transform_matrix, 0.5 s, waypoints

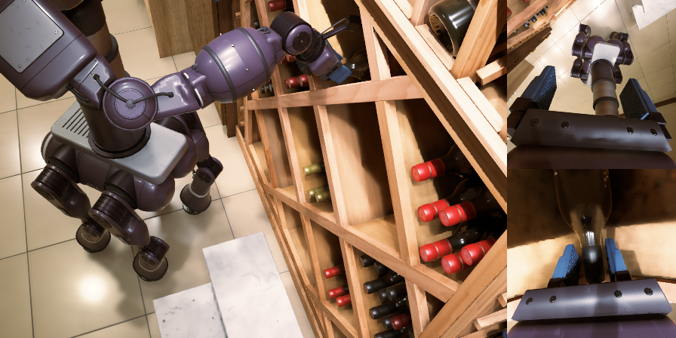R 662 116 1049, 48 48 -73, 71 -71 1, 39. L 362 142 1163, 0 0 -100, 0 -100 0, 94. Camera 886 -722 1849, -27 51 -81, 89 45 -1
right matrix: 0.517 0.707 0.483 0.662 0.522 -0.707 0.477 0.116 0.679 0.006 -0.734 1.049; gripper: 0.039
left matrix: 1.000 0.001 0.000 0.362 0.001 -1.000 0.000 0.142 0.000 0.000 -1.000 1.163; gripper: 0.094

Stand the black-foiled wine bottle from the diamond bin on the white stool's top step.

right matrix: 0.502 0.707 0.498 0.662 0.509 -0.707 0.490 0.116 0.699 0.008 -0.715 1.042; gripper: 0.000
